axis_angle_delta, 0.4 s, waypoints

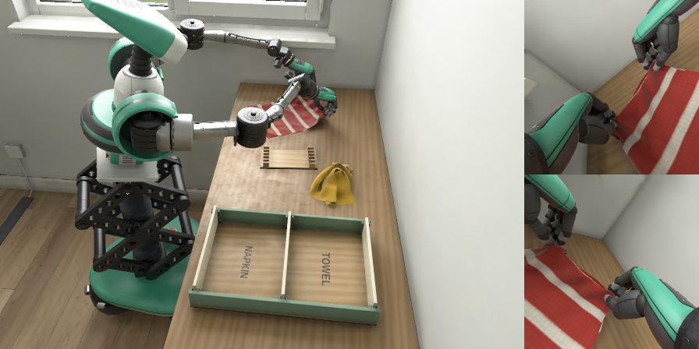R 735 41 59, 19 5 -98, 95 25 20, 0, tips 21 49 121, 22 62 127, 5 52 124, -12 50 122, -28 51 109. L 729 214 60, 18 -8 -98, -90 40 -20, 0, tips 16 -50 120, 21 -58 126, 5 -46 121, -13 -49 121, -27 -51 110. Base. Camera 96 -1254 975, 22 72 -66, 96 -28 0

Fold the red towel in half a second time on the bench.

right position: -0.1 0.0 -0.1; rotation: 0.62 -0.70 -0.35 0.1; thumb: 0.0 2.7 -1.7; index: -0.3 -2.9 -1.2; middle: 0.0 -0.8 -0.4; ring: 0.0 0.0 0.0; little: 0.0 0.0 0.0
left position: 0.0 0.0 -0.1; rotation: 0.69 -0.21 0.69 0.1; thumb: 0.5 -2.7 -1.8; index: -0.2 2.6 -1.2; middle: 0.0 0.2 -0.1; ring: 0.0 0.0 0.0
base: 0.0 0.0 0.0
